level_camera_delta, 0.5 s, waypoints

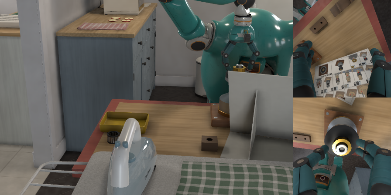R 327 403 1385, 0 100 0, -100 0 -9, 61, tips 0 -40 146, 12 39 147, -12 39 147. L 630 387 1325, 0 100 0, 70 0 -72, 126, tips 0 75 145, 12 -74 147, -12 -74 147. Camera 610, 0 35 94, 100 0 0

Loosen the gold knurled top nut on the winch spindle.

R500505500500500500484t500505500i500496500m500496500 L500500500
